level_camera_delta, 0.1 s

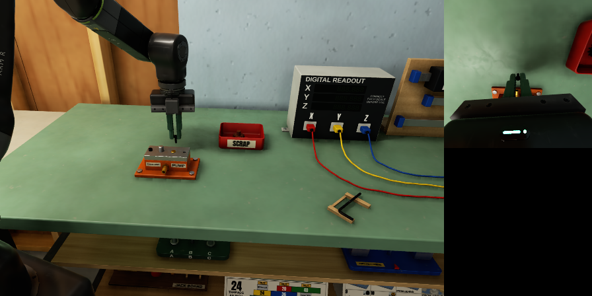R -122 364 721, 0 100 0, 100 0 8, 9. Camera 415, 1 49 87, 100 -2 0

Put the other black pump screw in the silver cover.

R503479493500497500498
